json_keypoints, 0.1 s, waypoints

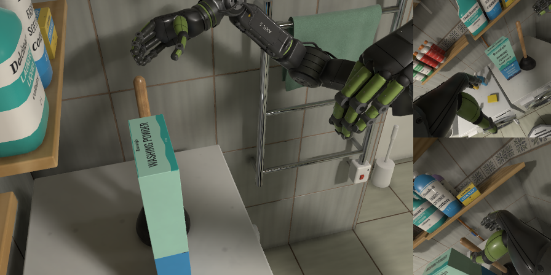R 610 -383 433, 47 84 -28, 87 -50 -3, 69, tips 15 5 125, 20 89 125, 4 88 125, -12 89 122, -28 91 109. L 361 3 496, 0 0 -100, -100 0 0, 96, tips 15 12 123, 21 -106 124, 4 -106 125, -13 -107 122, -28 -104 102. Camera 671 389 820, -15 -77 -62, -97 23 -5
{"right": {"points": [553.0, -483.5, 466.4, 571.4, -361.2, 434.0, 648.1, -405.4, 431.5], "thumb": [14.8, 5.0, 124.5], "index": [20.4, 88.9, 125.3], "middle": [4.2, 88.4, 125.3], "ring": [-11.9, 88.9, 122.0], "little": [-28.0, 91.0, 108.6]}, "left": {"points": [361.1, 2.6, 615.6, 302.9, 2.9, 495.7, 418.9, 2.8, 495.6], "thumb": [15.0, 12.0, 123.1], "index": [21.1, -105.6, 124.2], "middle": [4.0, -106.2, 125.3], "ring": [-12.6, -106.9, 121.5], "little": [-28.1, -104.4, 102.2]}}

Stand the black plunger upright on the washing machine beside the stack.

{"done": true}
